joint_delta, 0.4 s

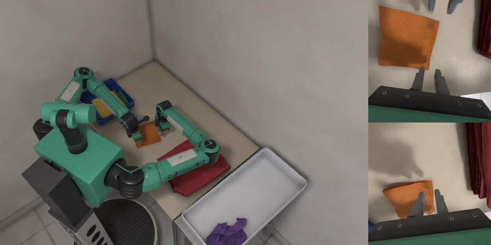R joints 78 29 -89 102 -92 84 104, 526 -61 82, -14 10 -99, -54 -84 -1, 24. L joints 87 23 -104 124 -110 76 -110, 414 14 79, 12 -8 -99, -57 -82 0, 24. Torso joints 647. Base. Camera -300 -748 1543, 52 33 -79, 53 -85 0

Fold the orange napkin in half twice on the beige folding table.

R497477478475482482513487 L487504490462501484462488 T496 B500500500
